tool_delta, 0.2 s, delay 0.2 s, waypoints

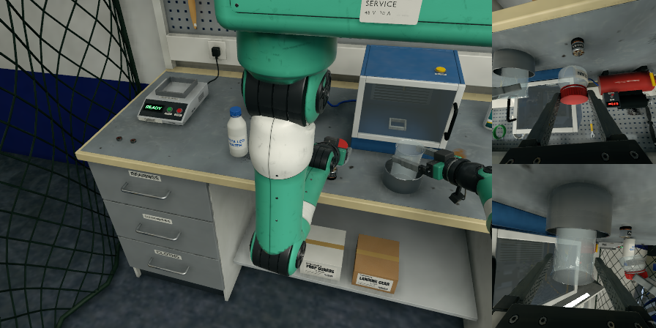R 422 681 863, -43 28 86, -89 0 -45, 80. L 216 640 852, 37 47 80, -91 0 42, 51. Base. Camera 786, -4 62 78, 100 6 0

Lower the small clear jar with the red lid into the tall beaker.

R500500506500500500500 L500501500500500500492 B500500500
